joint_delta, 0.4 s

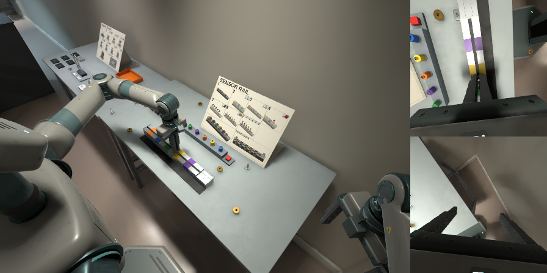R joints 105 71 -82 100 -81 111 -108, 524 -499 243, 0 0 -100, -65 -76 0, 128. L joints 88 42 -87 119 89 -92 -14, 525 181 69, 1 -1 -100, -100 0 -1, 6. Torso joints 656. Base. Camera 174 -387 814, 48 51 -71, 71 -70 -1

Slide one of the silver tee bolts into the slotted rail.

R502499501499501502500500 L500648501498506500350494 T499 B500500500
